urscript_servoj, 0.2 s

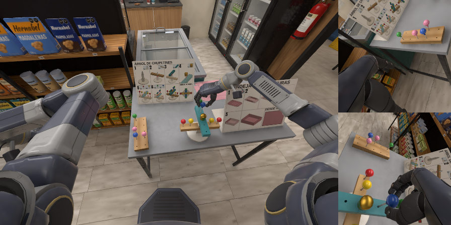R joints 49 78 -83 76 108 -70 -55, 532 -175 1042, 0 3 -100, 23 97 3, 24, tips 15 27 124, 24 65 126, 7 66 126, -10 41 62, -21 40 57. L joints 10 86 98 101 -63 -113 -143, 335 438 1021, -1 0 -100, -84 55 1, 96, tips 15 12 123, 21 -106 124, 4 -106 125, -13 -107 122, -28 -104 102. Torso joints 664. Base. Head 0 52. Camera 109 0 1518, 61 0 -79, 0 -100 0
servoj([0.8560, 1.3638, -1.4410, 1.3336, 1.8804, -1.2277, -0.9636]) # right
rq_move(193) # right
set_thumb([0.015, 0.027, 0.124]) # right
set_index([0.024, 0.065, 0.126]) # right
set_middle([0.007, 0.066, 0.126]) # right
set_ring([-0.010, 0.041, 0.062]) # right
set_little([-0.021, 0.040, 0.057]) # right
servoj([0.1804, 1.4949, 1.7112, 1.7688, -1.0924, -1.9759, -2.4873]) # left
rq_move(0) # left
set_thumb([0.015, 0.012, 0.123]) # left
set_index([0.021, -0.106, 0.124]) # left
set_middle([0.004, -0.106, 0.125]) # left
set_ring([-0.013, -0.107, 0.122]) # left
set_little([-0.028, -0.104, 0.102]) # left
set_torso([0.664])
set_base([0.000, 0.000, 0.0000])
set_head([0.0006, 0.9082])

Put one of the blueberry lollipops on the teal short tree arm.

servoj([0.8606, 1.3588, -1.4430, 1.3361, 1.8776, -1.2262, -0.9673]) # right
rq_move(231) # right
set_thumb([0.015, 0.030, 0.124]) # right
set_index([0.023, 0.064, 0.125]) # right
set_middle([0.007, 0.064, 0.125]) # right
